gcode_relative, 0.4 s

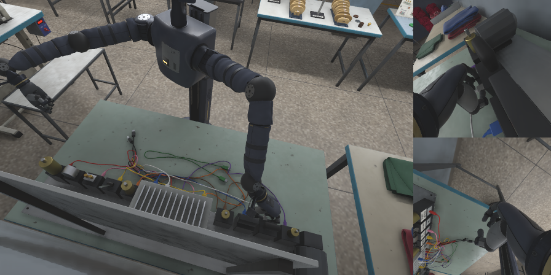R 657 -242 154, -24 91 -34, 9 -33 -94, 10, tips 18 29 107, 18 65 108, 6 43 74, -10 41 66, -22 40 59. L 367 773 28, 19 11 -98, 39 -92 -3, 5, tips 17 -33 106, 19 -60 109, 6 -45 63, -10 -43 56, -22 -42 51. Base. Camera 684 677 862, -46 -34 -82, -65 76 5

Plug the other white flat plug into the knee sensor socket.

T2 G91 G1 X-0.3 Y0.8 Z0.0 A0.0 B0.0 C0.0 S14.1
T2 M100 (thumb) -0.8 9.5 1.4
T2 M100 (index) -1.1 -10.0 1.4
T2 M100 (middle) 0.0 1.0 2.1
T2 M100 (ring) 0.1 1.3 1.3
